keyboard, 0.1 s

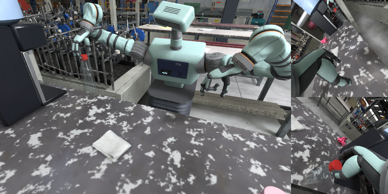R -291 218 722, 0 100 -1, -59 0 -81, 26, tips 12 20 104, 19 59 105, 4 58 105. L 238 260 453, 0 100 0, 100 0 -5, 36, tips 13 -6 105, 13 -72 105, 5 -37 62. Camera 452, 1 52 85, 100 -2 0

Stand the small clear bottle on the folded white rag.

R> s1 x15 thumb 1 0 0 L> x1
